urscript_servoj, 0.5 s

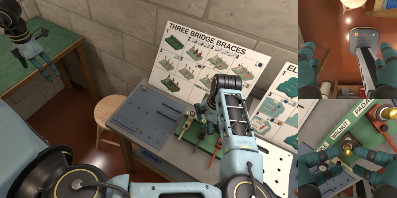R joints 70 63 -74 89 81 -87 160, 502 -363 933, 0 0 -100, -70 -71 0, 18, tips 19 -18 109, 19 17 109, -19 16 109, -19 -16 109. L joints -7 127 13 140 -62 66 -39, 318 250 1047, 0 0 -100, 0 -100 0, 112, tips 19 66 131, 19 -66 131, -19 -66 131, -19 66 131. Torso joints 729. Base. Camera 93 -344 1553, 51 29 -81, 52 -86 2
servoj([1.2200, 1.0956, -1.2987, 1.5557, 1.4128, -1.5228, 2.7874]) # right
rq_move(213) # right
set_thumb([0.019, -0.018, 0.109]) # right
set_index([0.019, 0.017, 0.109]) # right
set_middle([-0.019, 0.016, 0.109]) # right
set_ring([-0.019, -0.016, 0.109]) # right
servoj([-0.1163, 2.2089, 0.2282, 2.4480, -1.0789, 1.1455, -0.6884]) # left
rq_move(0) # left
set_thumb([0.019, 0.066, 0.131]) # left
set_index([0.019, -0.066, 0.131]) # left
set_middle([-0.019, -0.066, 0.131]) # left
set_ring([-0.019, 0.066, 0.131]) # left
set_torso([0.729])
set_base([0.000, 0.000, 0.0000])

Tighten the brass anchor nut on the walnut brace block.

servoj([1.2578, 1.1372, -1.3419, 1.5535, 1.4431, -1.5110, 1.8278]) # right
rq_move(214) # right
set_middle([-0.019, 0.017, 0.109]) # right
servoj([-0.1191, 2.2096, 0.2277, 2.4482, -1.0811, 1.1430, -0.6875]) # left
set_base([0.000, 0.000, -0.0001])
